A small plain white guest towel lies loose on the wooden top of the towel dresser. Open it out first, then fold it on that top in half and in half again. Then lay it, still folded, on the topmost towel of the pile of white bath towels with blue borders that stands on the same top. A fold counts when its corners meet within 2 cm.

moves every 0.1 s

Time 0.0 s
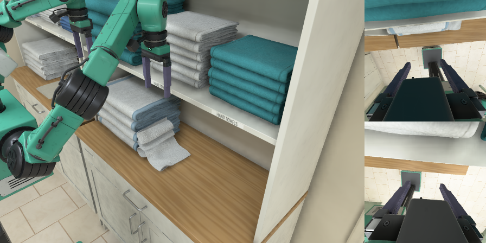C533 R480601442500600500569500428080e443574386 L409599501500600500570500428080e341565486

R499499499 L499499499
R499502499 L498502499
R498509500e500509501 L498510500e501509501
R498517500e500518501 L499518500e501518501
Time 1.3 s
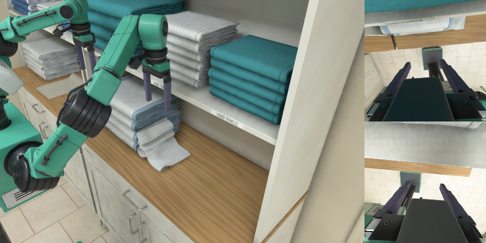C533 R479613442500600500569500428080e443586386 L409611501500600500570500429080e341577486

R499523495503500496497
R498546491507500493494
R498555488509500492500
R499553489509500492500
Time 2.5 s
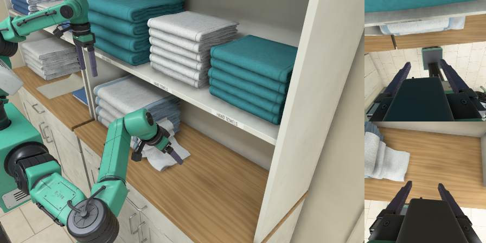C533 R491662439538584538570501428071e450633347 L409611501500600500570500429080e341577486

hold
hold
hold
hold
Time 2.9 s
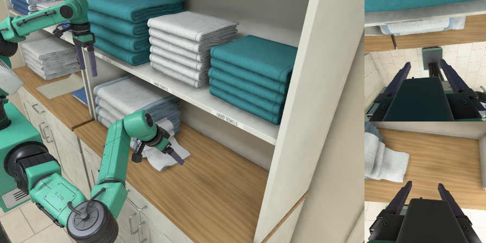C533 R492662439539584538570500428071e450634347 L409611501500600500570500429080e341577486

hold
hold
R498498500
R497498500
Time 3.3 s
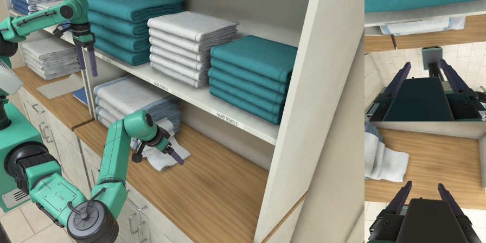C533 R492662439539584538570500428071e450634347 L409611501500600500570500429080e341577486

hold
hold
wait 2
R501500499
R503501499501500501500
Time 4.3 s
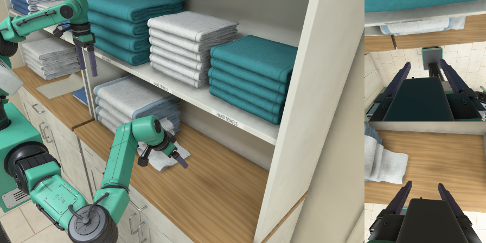C533 R496666439534584542569508428071e450637347 L409611501500600500570500429080e341577486

R510513505505499505500e502517505
R509515509505498505500e503517507
R507517515505496504500e505517510
R505518521506494504500
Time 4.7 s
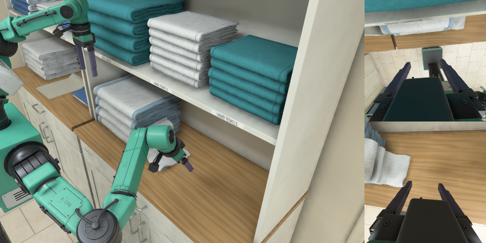C533 R500673444526583549572518432071e451644350 L409611501500600500570500429080e341577486

R502519526505493504500e508517517
R499518531505491503500e510514522
R497516536504489501500e511511524
R494514539502488499500e512507526
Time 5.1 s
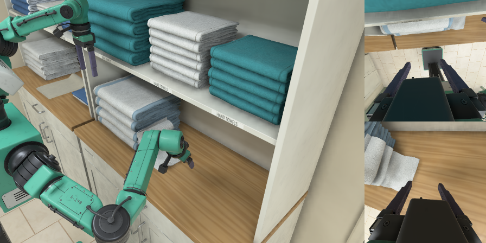C533 R500681458514581557580525445071e455650359 L409611501500600500570500429080e341577486

R493511540501488497500e512503528
R492509538500488496500e511498527
R493507536499488494500e511494527
R494504532499488493500e510492526
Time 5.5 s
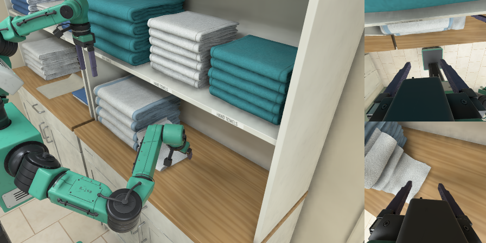C533 R497685474509581558590518460071e460650371 L409611501500600500570500429080e341577486

R496502528498489492500e508492524
R498500523497491492500e507489522
R500499518497492492500e506487519
R501498514497494492500e504489515
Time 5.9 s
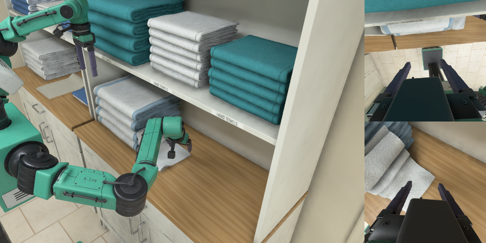C533 R497686483510583555596507472071e463645380 L409611501500600500570500429080e341577486

R502498510498496493500e503491512
R501498506499497495500e502494508
R501498503499498497500e501496505
hold
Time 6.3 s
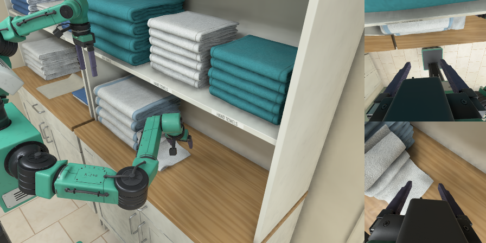C533 R498686486514583554597500476071e464642383 L409611501500600500570500429080e341577486

hold
hold
R496509506
R494519511
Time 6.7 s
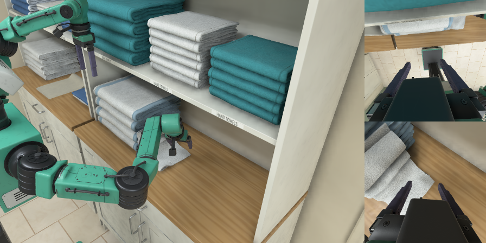C533 R497689487513583554597500476071e464643384 L409611501500600500570500429080e341577486

R494523512
R494522511
R495520510
R496518508
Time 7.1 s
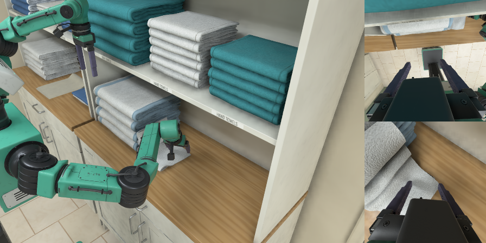C533 R496698492513583554597500476071e464647389 L409611501500600500570500429080e341577486

R496516505
R498512502501500500489
R497508501500500500500
R496507501499500500490
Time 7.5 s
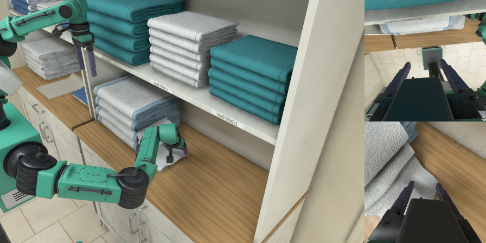C533 R494701493513582555597501476060e463649390 L408610501500600500570500429080e341577486

R497507500499500499490
R495507501499500500490
R496507500498500499490
R495507500498500499490
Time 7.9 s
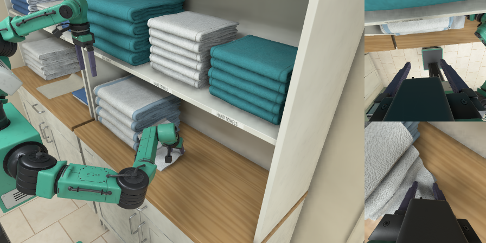C533 R493701494513582556597500476040e463649390 L408611501500600500570500429080e342577486

R496507500498500500490
R495507500498500500490
R495507500498500500490
R495507500499500500490
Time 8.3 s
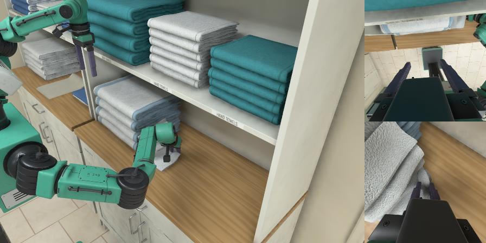C533 R491701494513582555597500476020e463649390 L409611501500600500570500429080e342577486

R495507500499500500490
R494507500498500500490
R496507499498500500494
R497507499499500500494
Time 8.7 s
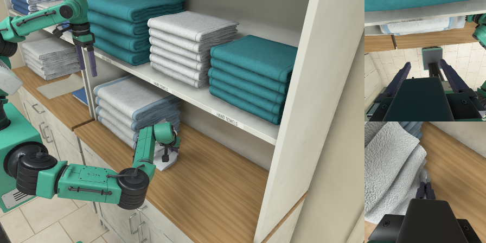C533 R491701495514582555597500476004e463649390 L409611501500600500570500429080e342577486

hold
R497507499498499501500
hold
hold
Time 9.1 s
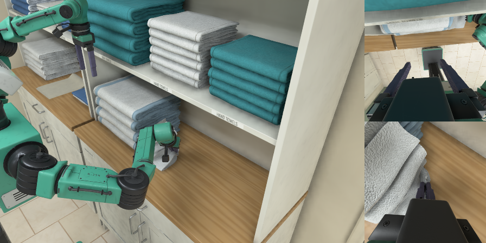C533 R491701495514582555597499476004e463649390 L409611501500600500570500429080e341577486

R499498494499500501490 L510517492501500498479e499504508
R501490489498501501500 L520535483503500497470e500509517
R504486483498502501500 L525541478503500497500e505512520
R505486479498503501500 L526538476503500496500e511513518
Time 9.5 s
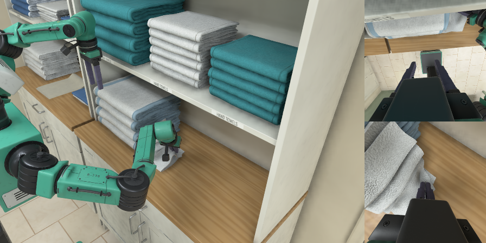C533 R492697490514583553597500474003e463647386 L417625495503600504570501429050e342580491

R505490475498504501500 L527537475503500495500
R504493473498505501500 L527537475503501495500
R504496471497505501500 L528537476502501495500
R505499471497505501500 L530538478502500495500
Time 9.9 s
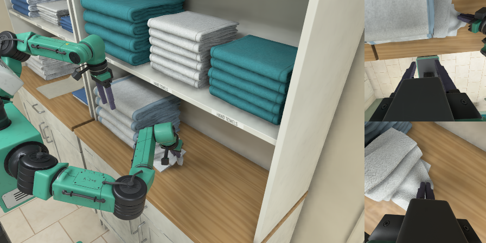C533 R494695478517585550595500467003e463645378 L429640485509599508570500428050e349583493

R505500471497506501500 L530538480503500496500
R505500471497506501500 L530538480503501496500e528505488
R504499471497506501500 L530538481503502495500e528507487
R504499472497505501500 L531539483503502495500e529510487
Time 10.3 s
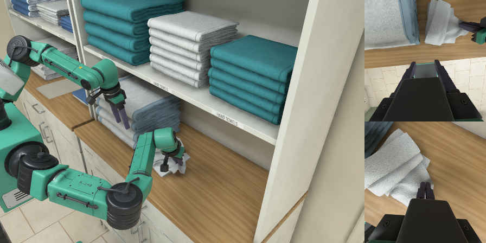C533 R497695466520587545591500459000e461643369 L443657477513598512568500427050e361585488

R504500472497505501500 L531539484503502495500e531513486
R505501472497506502500 L531539485503502495500e531516485
R503501479 L524531489502502496500e523514488
R500500490499502500500 L511514495501501497500e511507494
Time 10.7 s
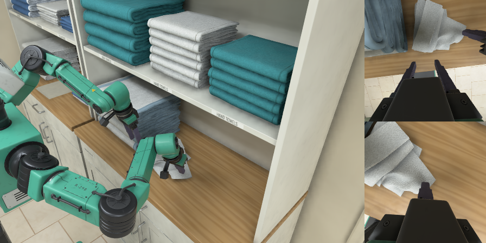C533 R499695456521589541588501453000e459641362 L454671471518597516567500425050e374591482

L502502499
R498498501499500500500
hold
hold
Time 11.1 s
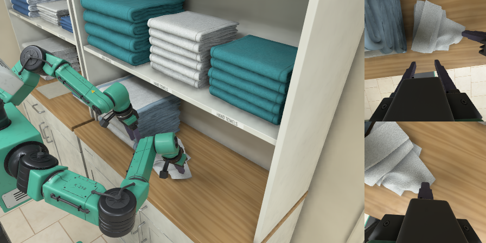C533 R499695456521589540588500453000e459641362 L454671471519597516567499425050e374592482

R503501502500502501519
R506502504500504502539
R508502506500504503500
R508502506500504503539
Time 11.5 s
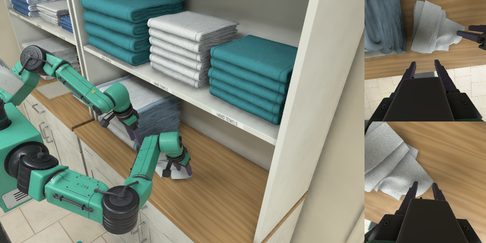C533 R502696458520590539586503449054e460642365 L455671471519597516567499425050e374592482

R508502506500505502500
R507503505500505502500
R504507503
R501510501
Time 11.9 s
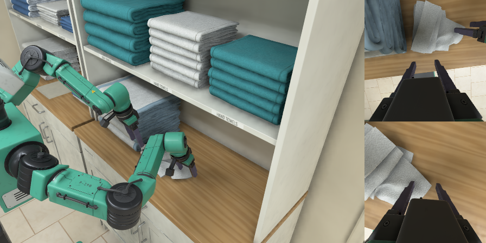C533 R505699459519591538583506444058e461643369 L455672471519597516567499425050e374592482

R499513500
R498512500500500500486
R497507501
R495504502501500501475
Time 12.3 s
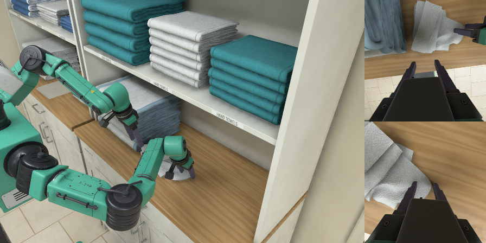C533 R504702460519590539583506445033e461644369 L454671471519597516567499425050e374592482

R495504502
R495504502500500502490
R493504503500500502490
R493504503499500501490
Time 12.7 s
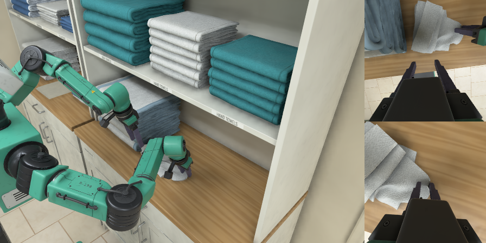C533 R502702461517590540583509444014e461644369 L454671471519597516567499425050e374592482

R491504504498499498490
R492504504496500495493
R492503504493500493494
R493503503492500491500
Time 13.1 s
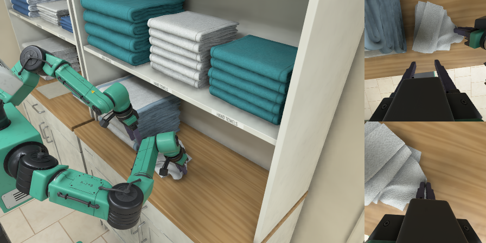C533 R500702463525591534583498444004e462645371 L454671471519597516567499425050e374592482

R494503502495500493500
hold
hold
hold
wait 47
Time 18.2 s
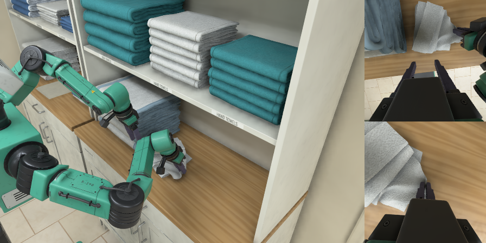C533 R500702463530590532582493444004e462646372 L454671471519597516567499425050e374592482

R501497496500499503500 L500501499501500499500
R505491491501500505500 L502502498501501499500
R511488485502501504500 L504503497501501498500
R513489481502501502500 L505504496501501498500
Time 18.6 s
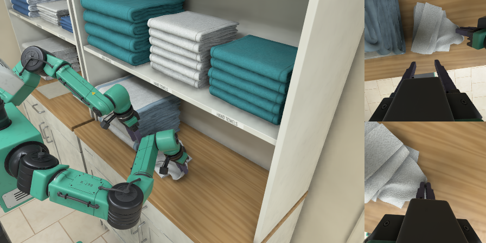C533 R502699460525591534583498444004e461644369 L456673471521596517566499425050e375592481

R516492478501502501500 L505505496501501498500
R517495476500502501500 L505506496
R519496475500502501500 L506507496501501499500
R520497474499503501500 L506508495501501498500
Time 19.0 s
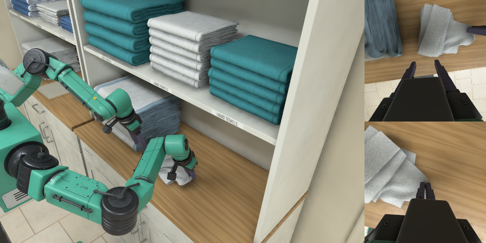C533 R510697450524591534581500442004e460641364 L459675469523596518565499424050e377594479

R520498473 L506508495
R518498475499503500500 L506507495
R510498485 L503504497500501499500
hold
